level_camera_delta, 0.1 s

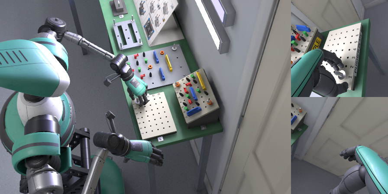R -69 1312 603, 0 100 0, 99 0 14, 96, tips 15 -12 123, 21 106 124, 4 106 125, -13 107 122, -28 104 102. L -111 1624 1037, 0 100 -1, -78 0 62, 35, tips 15 -22 124, 24 -72 125, 6 -72 125, -10 -40 66, -21 -39 60. Base. Camera 1652, -4 84 55, 100 4 0

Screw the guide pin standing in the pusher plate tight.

R500500500500500500500t500500500 L501500499500445499499t500499500i500501500m500501500r500500499l500500500 B500500500
